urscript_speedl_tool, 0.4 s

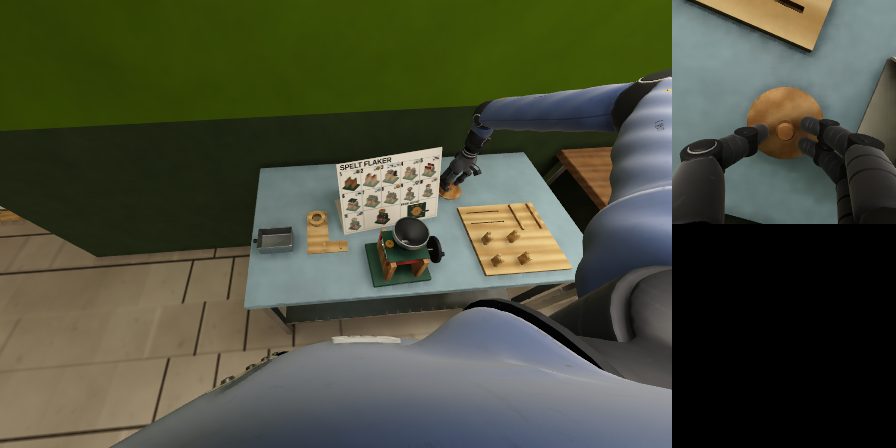R 528 864 772, 0 100 0, -93 0 -37, 39, tips 0 -31 177, 15 30 178, -15 30 179. Base. Camera 897, 0 84 54, 100 1 0

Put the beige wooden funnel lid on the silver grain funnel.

speedl(in_tool([-0.002, -0.001, 0.017, 0.00, 0.00, 0.00]), a=5)
rq_move(191)
set_thumb([0.000, 0.000, 0.000])
set_index([0.000, 0.000, 0.000])
set_middle([0.000, 0.000, 0.000])
set_base([0.000, 0.000, 0.000])
